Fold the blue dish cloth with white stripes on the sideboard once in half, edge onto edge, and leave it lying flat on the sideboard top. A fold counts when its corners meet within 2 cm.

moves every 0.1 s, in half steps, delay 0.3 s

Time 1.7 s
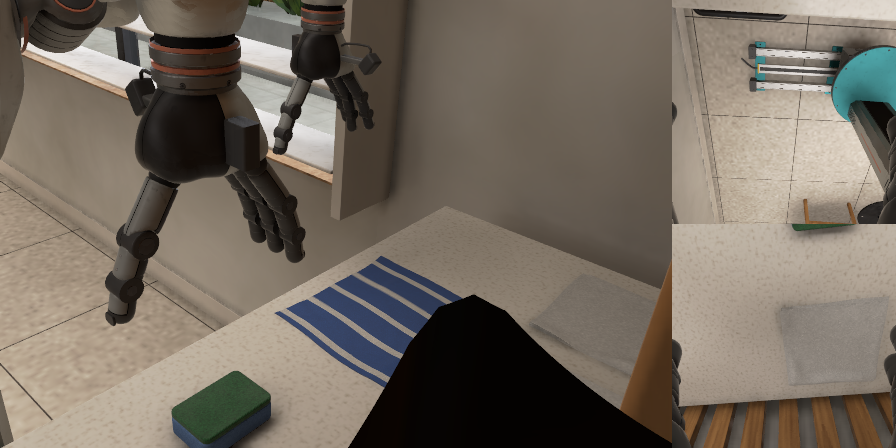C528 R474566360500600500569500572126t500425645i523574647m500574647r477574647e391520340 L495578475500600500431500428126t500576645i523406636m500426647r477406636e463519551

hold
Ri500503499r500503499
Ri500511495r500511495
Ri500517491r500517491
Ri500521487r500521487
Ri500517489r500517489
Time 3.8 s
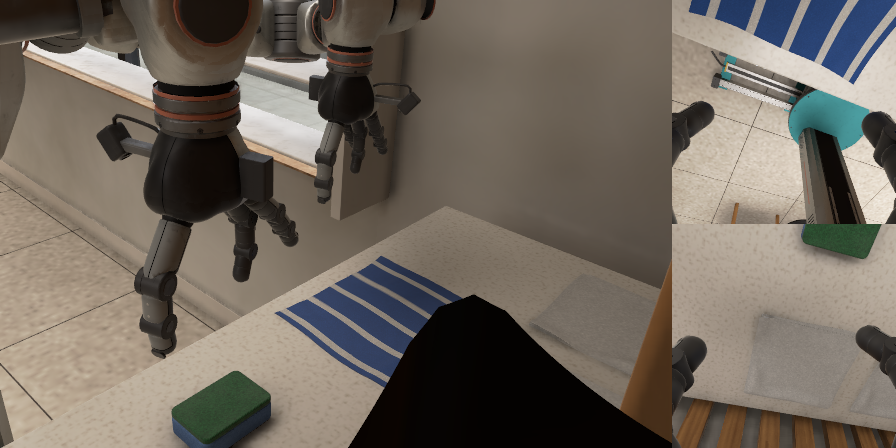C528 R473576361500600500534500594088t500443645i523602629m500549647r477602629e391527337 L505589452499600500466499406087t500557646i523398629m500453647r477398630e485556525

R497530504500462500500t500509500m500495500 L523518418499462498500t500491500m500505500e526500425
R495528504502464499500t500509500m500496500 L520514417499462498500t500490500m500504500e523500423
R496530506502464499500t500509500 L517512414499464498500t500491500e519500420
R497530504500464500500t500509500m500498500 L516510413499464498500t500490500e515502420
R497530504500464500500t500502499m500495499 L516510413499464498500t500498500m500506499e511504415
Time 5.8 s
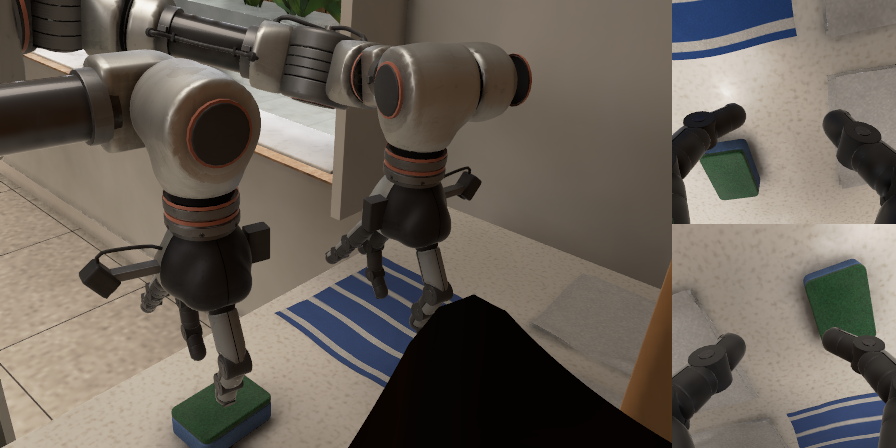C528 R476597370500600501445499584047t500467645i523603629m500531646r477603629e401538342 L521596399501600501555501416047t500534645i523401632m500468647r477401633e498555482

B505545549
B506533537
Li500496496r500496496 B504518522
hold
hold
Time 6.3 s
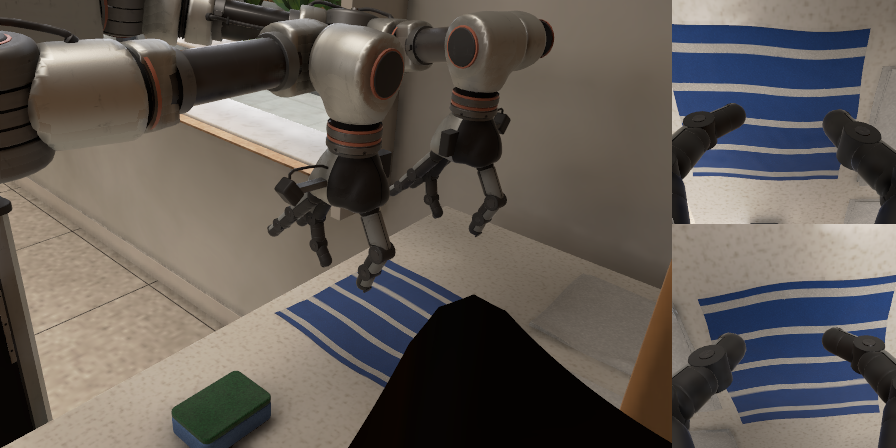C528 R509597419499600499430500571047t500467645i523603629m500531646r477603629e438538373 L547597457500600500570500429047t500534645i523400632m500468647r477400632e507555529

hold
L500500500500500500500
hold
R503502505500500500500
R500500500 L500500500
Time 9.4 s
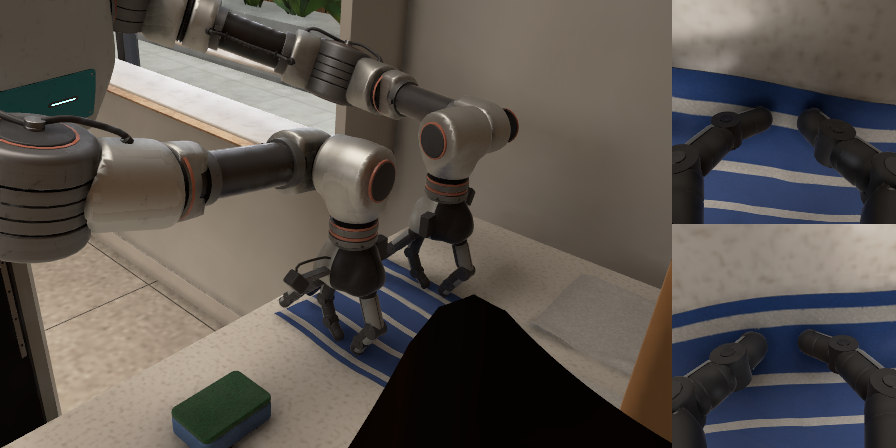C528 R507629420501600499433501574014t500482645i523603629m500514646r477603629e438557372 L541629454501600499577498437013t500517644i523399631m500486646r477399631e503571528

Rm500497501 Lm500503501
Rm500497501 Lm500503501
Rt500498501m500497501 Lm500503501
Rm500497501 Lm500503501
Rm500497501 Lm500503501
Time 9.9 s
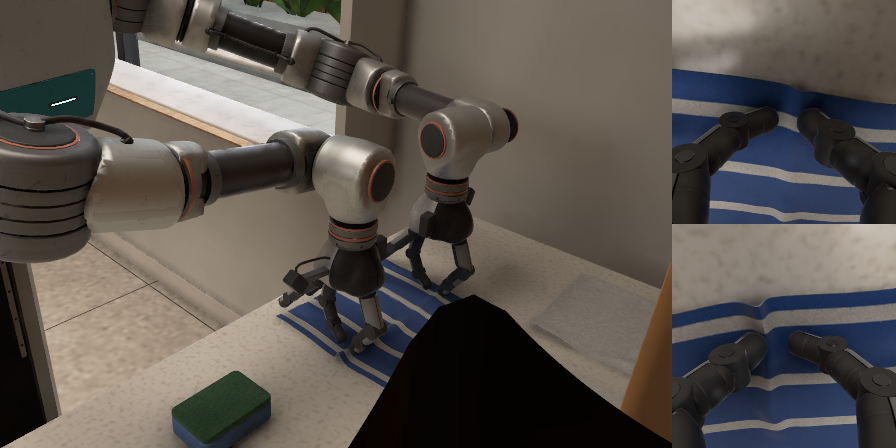C528 R507629420501600499433501574010t500480644i523603629m500508645r477603629e438557372 L541629454501600499577499437009t500517644i523399631m500491646r477399631e504571528

Rm500497501 Lm500503501
Rm500497501 Lm500504501
Rm500497501 Lt500498500m500503499
Rm500497501 Lt500491497i500501501m500512494r500501501
Rt500504499i500498502m500494497r500498502 Lt500485494i500504503m500520488r500504503
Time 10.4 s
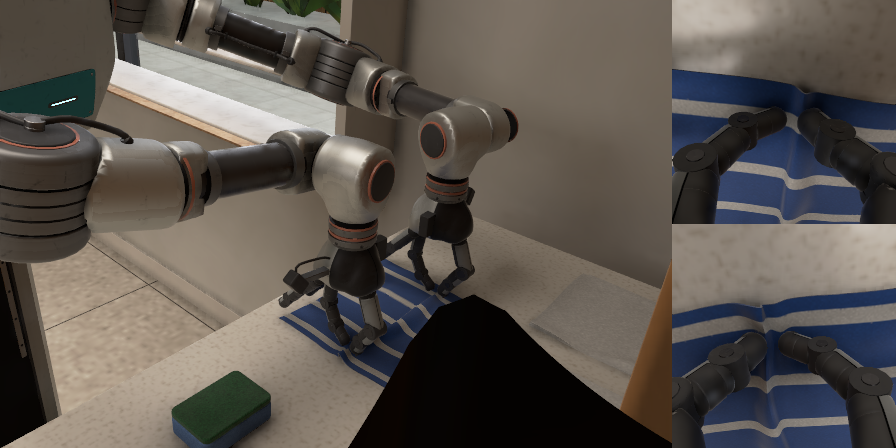C528 R507629420501600499433501574005t500480644i523603629m500503646r477603629e438557372 L541629454501600499577499437005t500518644i523399631m500495646r477399631e504571528

Rt500511497i500494505m500486492r500494505 Lt500484494i500507506m500520488r500507506
Rt500516495m500480487 Lt500488495i500507505r500507505
Ri500494505r500494505 Li500506505r500506505
Ri500494505m500483489r500494505 Li500507505r500507505
Ri500494505r500494505 Li500507504r500507504
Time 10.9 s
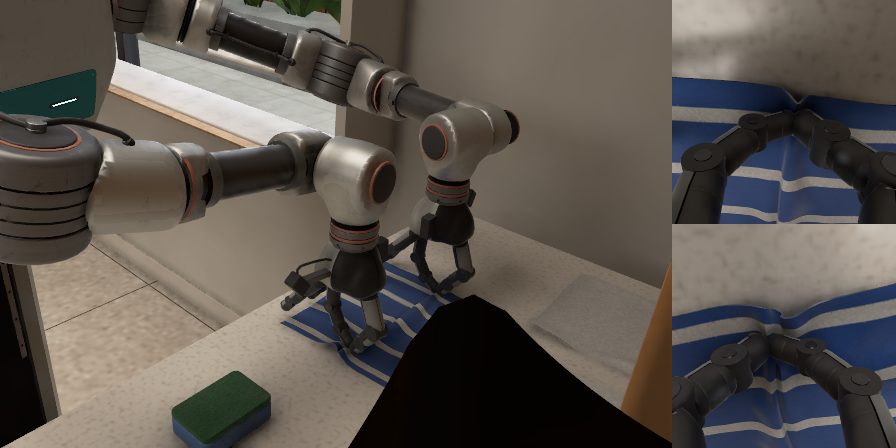C528 R508630419501600499433501575000t500484643i523598633m500497643r477598633e438557372 L542630454501600499577499437000t500513642i523405635m500501643r477405635e504571528

Ri500493505r500493505 Li500504503r500504503
Rm500482489 Li500504502r500504502
R498512501m500483489 L502512504t500488496i500504502m500516490r500504502
R500496500t500510497i500503498m500490493r500503498 L502498504t500491498i500499499m500510495r500499499
R500482500t500505500i500509493m500505500r500509493 L501482502t500498501i500489493m500496501r500489493
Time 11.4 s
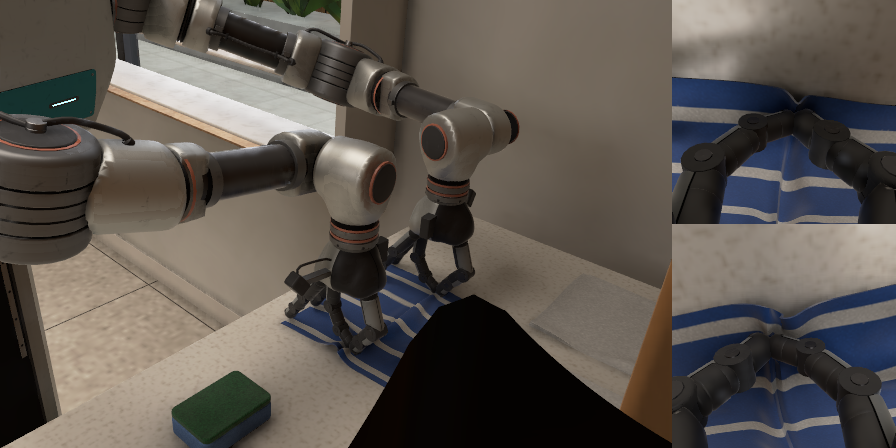C528 R507630419501600499433501575000t500484643i523590639m500497644r477590639e438557372 L542630454501600499577499437000t500513642i523412641m500501643r477412641e503571528

R502482499t500495502m500521503 L501482502t500508502i500487491m500481503r500484488
R498490501t500490502i500508494m500524503r500508494 L498490501t500511502i500489492m500478503r500486489
Ri500507494r500507494 Lm500482502
hold
Rt500497500 Li500496496r500497498
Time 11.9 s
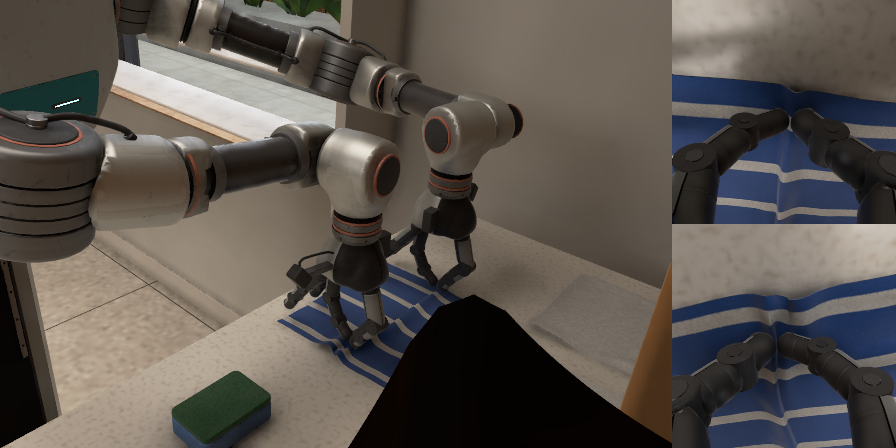C528 R507627419500600500433500574012t500482644i523597634m500512646r477597634e438555371 L542627454500600500577500437012t500517644i523404635m500487646r477403634e504570529

Lt500502500i500496496r500497498
Lr500497497
R500502500 L500502500i500497498
R500510500 L500510500r500498498
R500518500 L500518500i500496496r500496497
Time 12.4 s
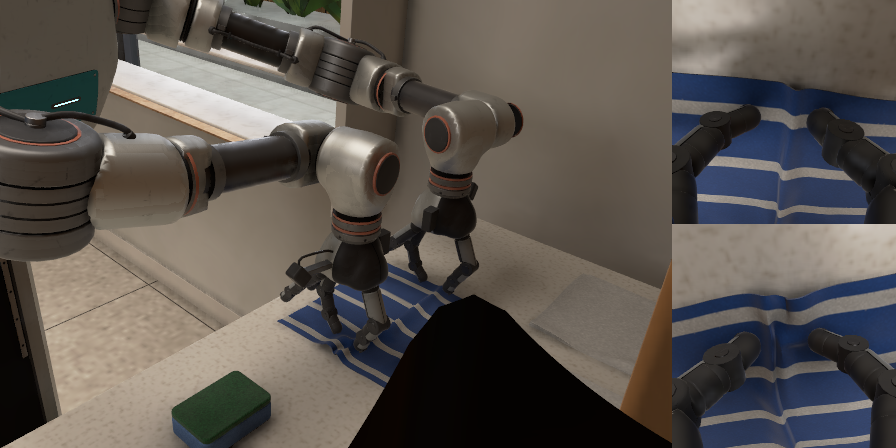C528 R507627419500600500433500574029t500476645i523602629m500523647r477602629e438555371 L542627454500600500577500437028t500524645i523401633m500478647r477399631e504569528

R502518499 L500518500i500498498
R502512499 L500514500r500498498
R500510500
hold
hold
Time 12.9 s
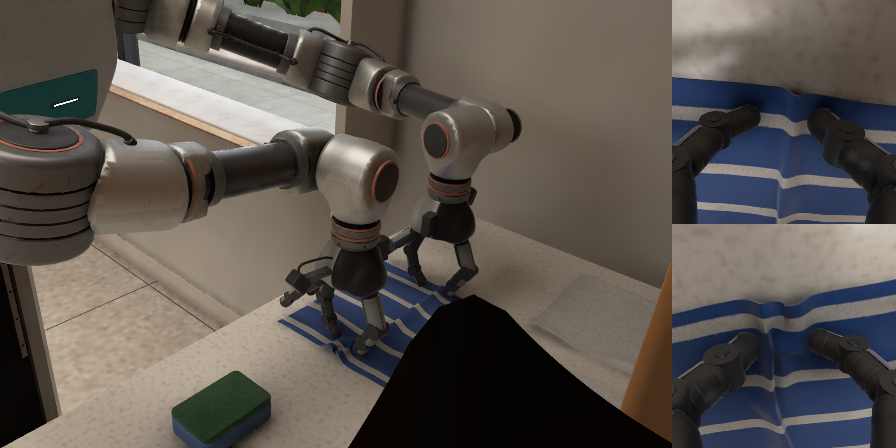C528 R507629420500600500433500574028t500476645i523602629m500522646r477602629e438557372 L542629454500600500577499437028t500524645i523398629m500478646r477397629e504570528

Rt500505500m500496500 Lt500495500m500504501
hold
hold
Rt500505500m500496500 Lt500495500m500505500
Lt500495500m500505500
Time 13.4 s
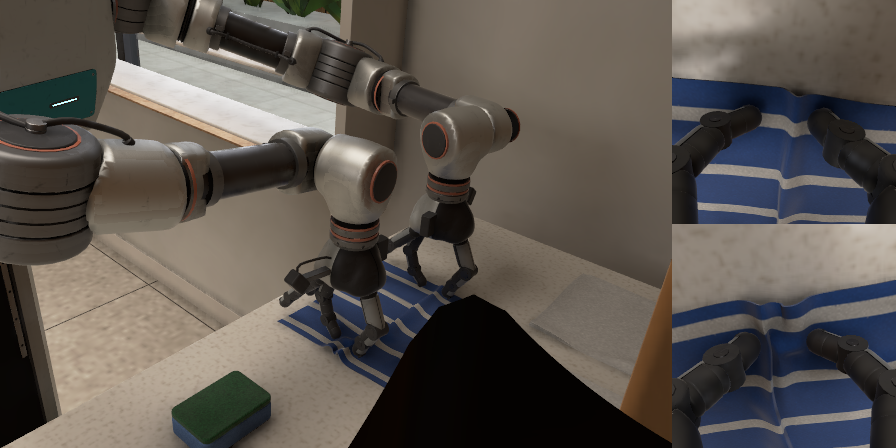C528 R507629420500600500433500574024t500478645i523602629m500520646r477602629e437557372 L541629454501600500577499437024t500522645i523398629m500480646r477397629e504570528

Rt500504500m500497500 L503512501
Rt500504501m500497501 Lt500496500m500504500
Rm500497501 Lt500496500m500504500
Rt500504501m500497501 Lt500496501
Rt500505500m500496500 Lt500496501m500503501
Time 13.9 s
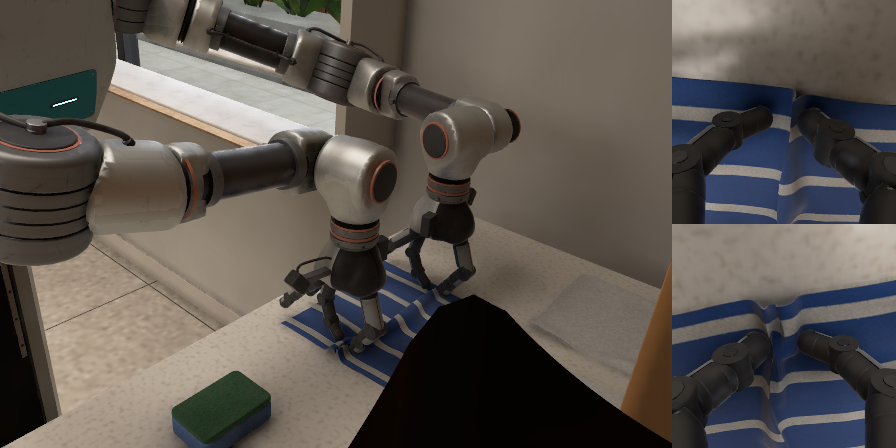C528 R507629420501600500433501574014t500483645i523602629m500515646r477602629e437557372 L542629454501600499577499437012t500516644i523398629m500487646r477397629e504571528

Rt500506500m500495500 Lt500496501m500503501
Rt500506500m500495500 Lt500501500m500504500
Rt500505500m500495500 Lm500505500
Rt500503500m500495500
Rt500499500m500495500 Lm500504501
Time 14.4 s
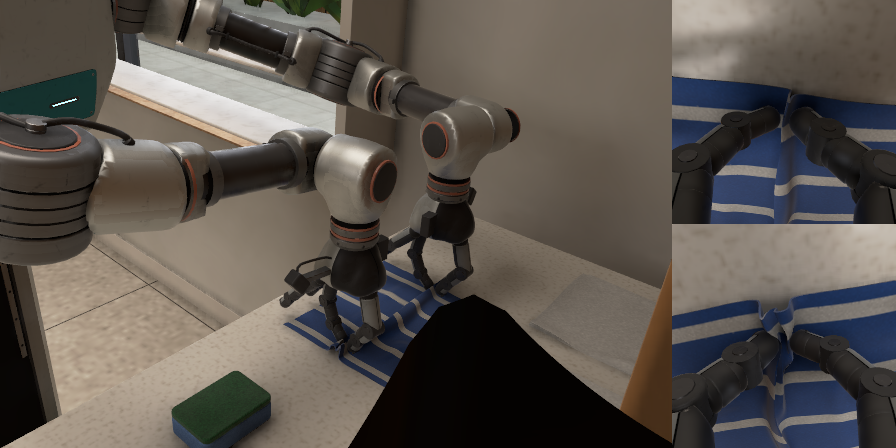C528 R507629420501600500433501574003t500489645i523602629m500510646r477602629e438557372 L542629454501600499577499437003t500512645i523398629m500491646r477397629e504570528

Rm500497500 Lm500504501
Rt500508497i500499501m500490496r500499501 Lm500504501
Rt500514494i500494505m500482491r500494505 Lt500498499m500503498
Rt500519491m500475486 Lt500491497i500504503m500513493r500504504
Ri500494505r500494505 Lt500484494i500506505m500521488r500506505
Ri500494505r500494505 Lt500483493i500506505m500524486r500506505
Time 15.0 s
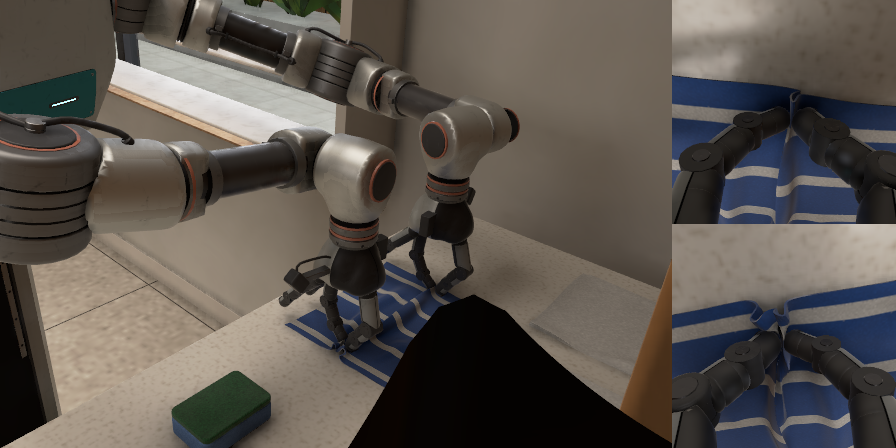C528 R507629420500600500433501574000t500489645i523601631m500507647r477601631e438557372 L541629454500600500577499437000t500515645i523398629m500497646r477397629e504571528

Ri500493505m500476486r500493505 Li500506505r500506505
Ri500493505r500493505 Li500506505r500506505
Ri500493504r500493504 Li500507505r500507505
Ri500493504r500493504 Li500507504r500506504
Rt500515493i500497502m500479489r500497502 Li500507504
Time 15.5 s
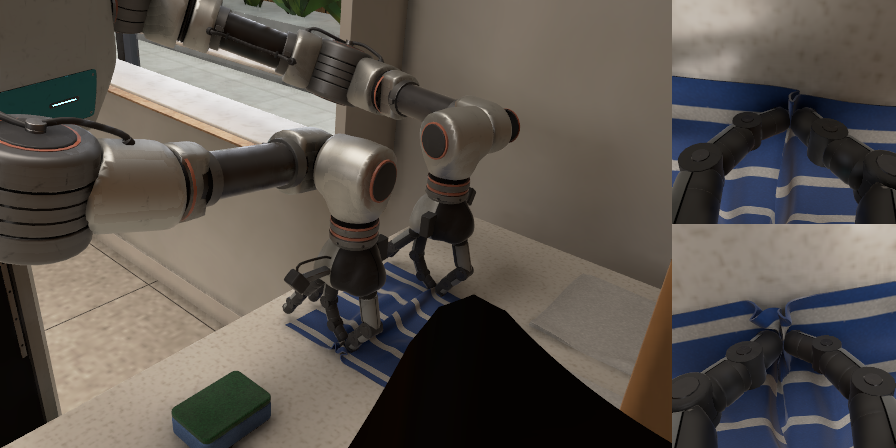C528 R507629420500600500433501574000t500490645i523592638m500507646r477592638e437557372 L541629454501600499577499437000t500513644i523405635m500497646r477404635e504571528

Rt500501497i500506496m500495495r500506496 Li500507504r500505503
R500510500t500486500i500513491m500514500r500513491 Li500507504r500505503
Rt500480500i500516488m500521500r500516488 Li500506503r500505503
R500508500t500478501m500523502 Li500504502r500504502
R500508500t500479501i500506495m500518501r500506495 Li500503501
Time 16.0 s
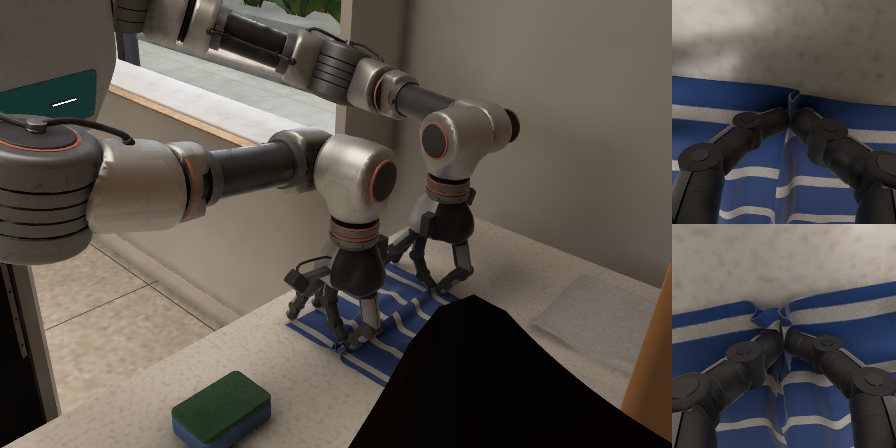C528 R507629420500600500433501574001t500489644i523589640m500507645r477589640e437557372 L541629454501600499577499437000t500513644i523415642m500497646r477412641e504571528

R500508500t500483500m500513501 Li500503501r500502501
R500508500t500488500m500510501 Lr500502501
R500508500t500495500m500504501 Lr500502501
R500508500t500508500i500498502m500492500r500498502 Lr500502501
R500508500t500516498i500494505m500482496r500494505
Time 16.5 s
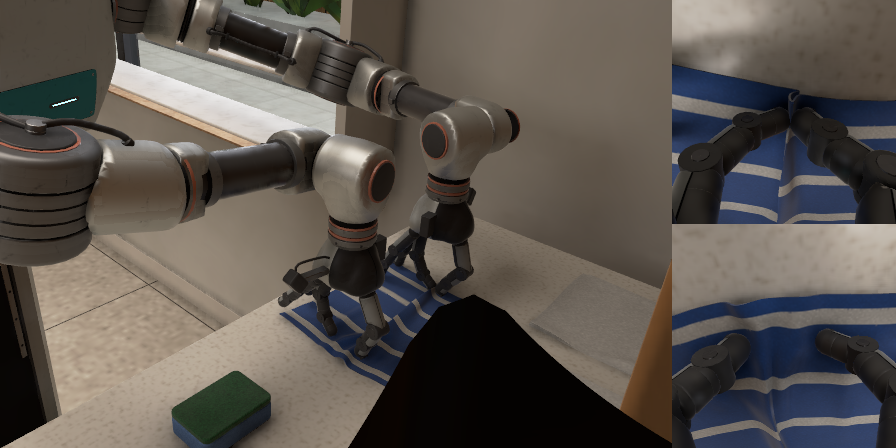C528 R507629420500600500433500574047t500465644i523602629m500529645r477602629e437557372 L541629454501600499577499437000t500513644i523422645m500497646r477418643e504571528

R498508501t500521496m500476493 Lr500502500
Rt500517496i500494505m500481494r500494505
R501506502t500494502i500505496m500514504r500505496 Lr500502501
R501496502t500487505
R501484502t500483505
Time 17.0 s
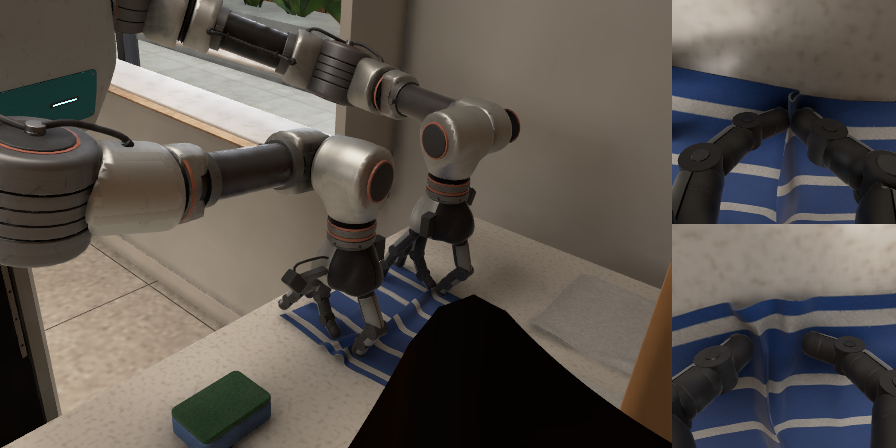C528 R506630420500600500433501574014t500478642i523597634m500510641r477597634e437557371 L541629454501600500577499437000t500513644i523422645m500497646r477421644e504571528

R508474503t500500502m500499502
R520464506m500497501 Lr500501500
R527468509t500507499m500496500e509474520
R524480509t500507499m500496500
R518488505m500494498
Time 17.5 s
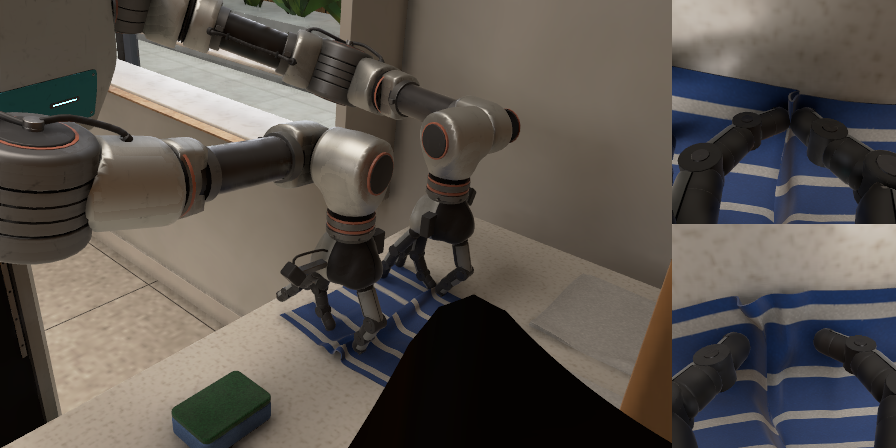C528 R507625421500600500433500574035t500471646i523602630m500524647r477602630e438554372 L541629454500600500577499437000t500513644i523422645m500497646r477422645e504571528

Rt500510497i500498502m500484495r500498502
Rt500501500i500501499m500499500r500501499
Rt500506498i500499501m500493498r500499501
Rt500498501i500502498m500507503r500502498
Rm500505502
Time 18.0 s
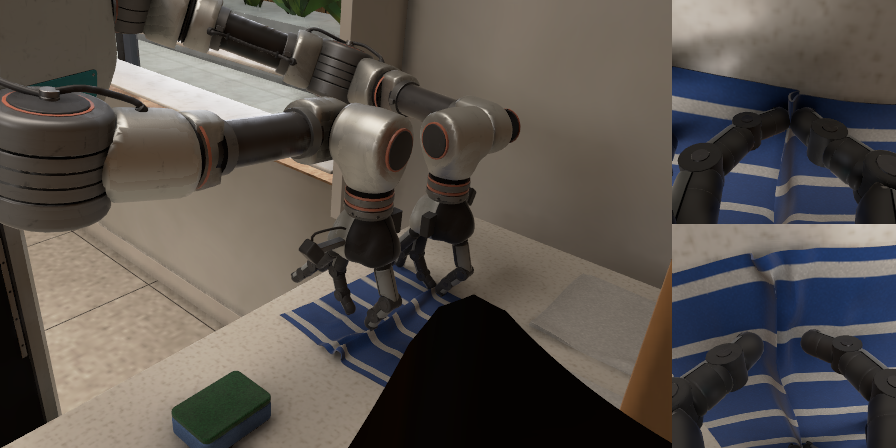C528 R511621423500600500433500574014t500481644i523601630m500513644r477601630e440552376 L541629454500600500577499437000t500513644i523422645m500497646r477423645e504571528

hold
R504504500
R506504499
hold
hold
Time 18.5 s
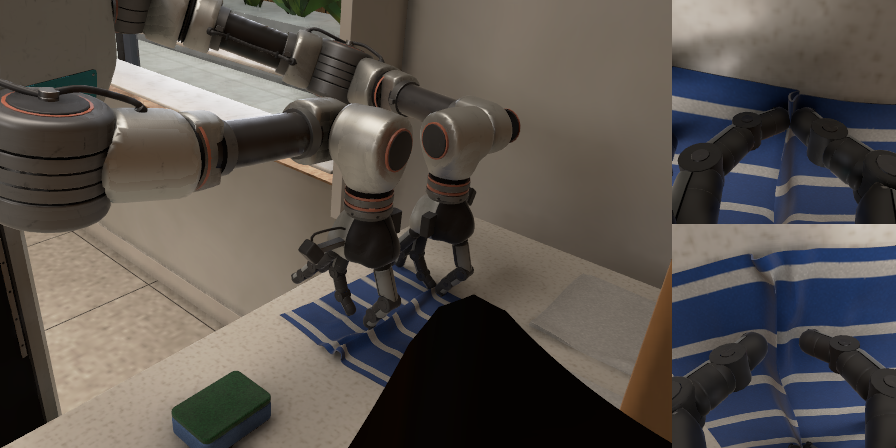C528 R511621423500600500433500574020t500480645i523601631m500518647r477601631e440552376 L541629454500600500577499437000t500513644i523422645m500497646r477423645e504571528

R512516501500506500500t500501500m500499500
R518532500500510500500t500503499i500501499m500495498r500501499
R513536500t500501500i500502498m500499500r500502498
R506532499500502500500t500502500i500501499m500496499r500501499
R502528499t500505499i500499501m500493498r500499501
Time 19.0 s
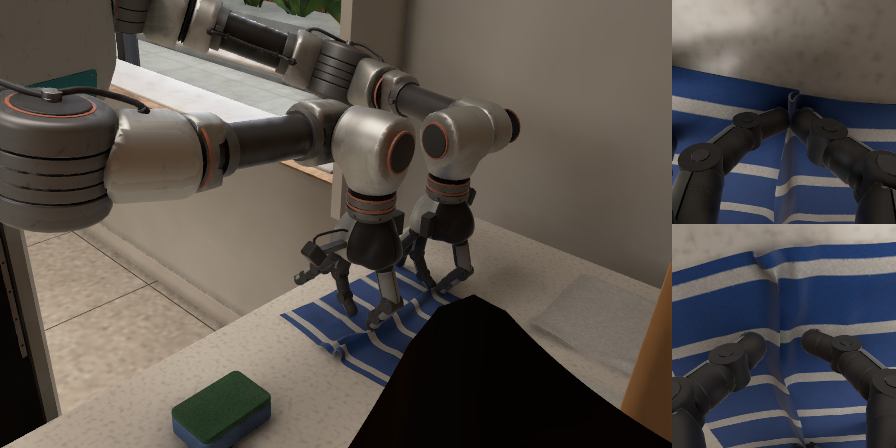C528 R513624423500600500436500577019t500480645i523601631m500517646r477601631e441554379 L541629454501600500577499437000t500513644i523422645m500497646r477423645e504571528

R502520499t500500501i500503497m500501501r500503497
R502512499i500503497r500503497
Rt500497501
Rt500503501m500497501
hold
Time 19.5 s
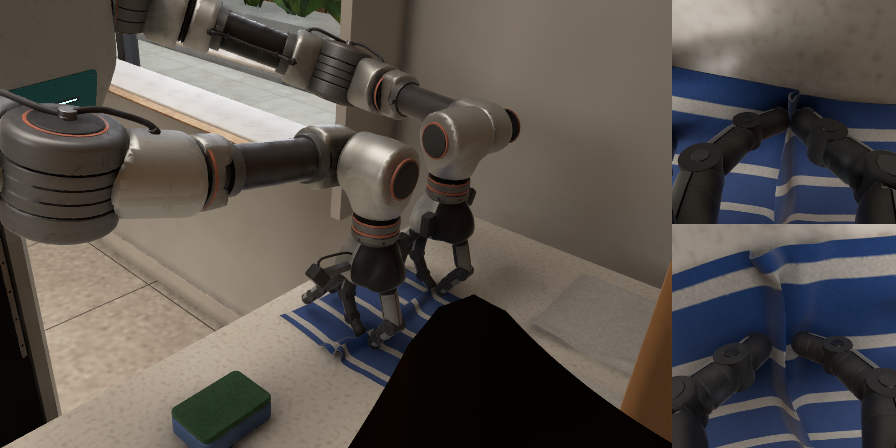C528 R514629423500600500437500578012t500483644i523600631m500513645r477600631e440557380 L541629454501600500577499437000t500513644i523422645m500497646r477423645e504571528

hold
Rt500504500m500496500
Rt500504500m500496500
Rt500504500
Rt500504501m500497501
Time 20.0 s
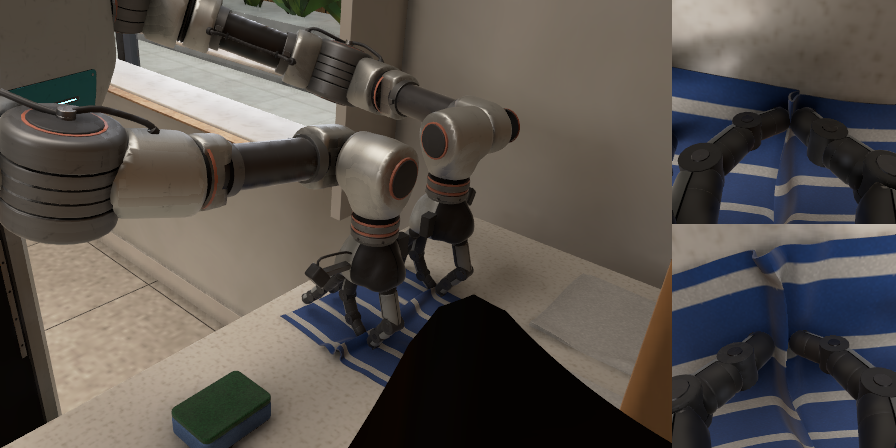C528 R514629423501600500437501578006t500486645i523600632m500510646r477600632e440557380 L541629454501600499577499437000t500513644i523422645m500497646r477423645e504571528

Rm500497501
Rt500498501m500496501
Rt500498500m500495500
Rt500507497i500502498m500491496r500502498
Rt500514494i500499501m500483490r500499501
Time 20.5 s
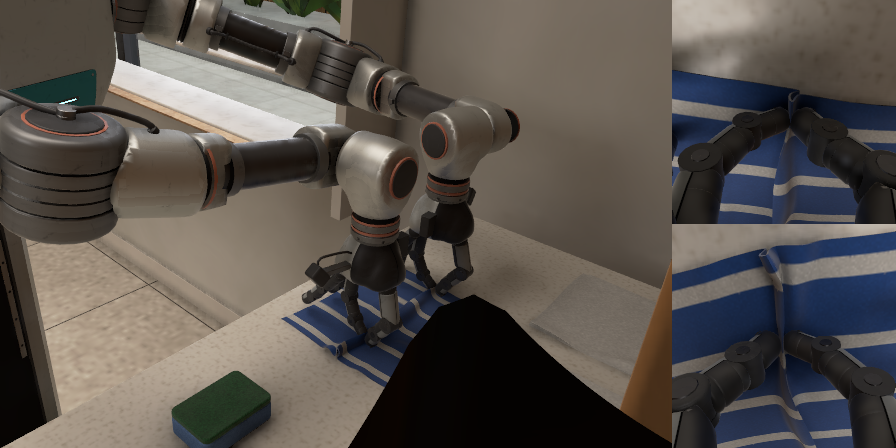C528 R514629423501600500437501578000t500488645i523600632m500506647r477600632e440557380 L541629454501600499577499437000t500513644i523422645m500497646r477423645e504571528

Rt500519491i500496503m500476485r500496503
Ri500494505r500494505
Ri500493505r500493505
Ri500493505r500493505
hold
